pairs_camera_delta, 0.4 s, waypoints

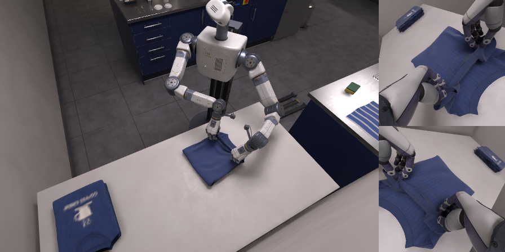R 177 67 1330, 24 54 81, -57 76 -33, 2, tips 16 42 122, 21 58 125, 4 59 125, -13 54 122, -27 56 109. L 289 180 1251, 12 42 90, 93 -35 4, 0, tips 16 -41 123, 22 -56 126, 4 -56 125, -12 -50 122, -27 -52 110. Base. Camera 1183, 0 -59 -81

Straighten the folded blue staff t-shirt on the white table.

R: position x=+4 y=-3 z=+0 rotation rx=-1.5 ry=-0.8 rz=+0.6 grip=-2 thumb thumb_x=+0 thumb_y=+7 thumb_z=-2 index index_x=+0 index_y=-6 index_z=-2 middle middle_x=+0 middle_y=-3 middle_z=-1 ring ring_x=+0 ring_y=+0 ring_z=+0 little little_x=+0 little_y=+1 little_z=+0 | L: position x=+4 y=-3 z=-1 rotation rx=-0.6 ry=-1.6 rz=+1.2 thumb thumb_x=+1 thumb_y=-11 thumb_z=-4 index index_x=-2 index_y=+9 index_z=-3 middle middle_x=+0 middle_y=+4 middle_z=-2 ring ring_x=+0 ring_y=-1 ring_z=+0 little little_x=+0 little_y=+0 little_z=+0 | base forward=+0 left=+0 turn_left=+0.0
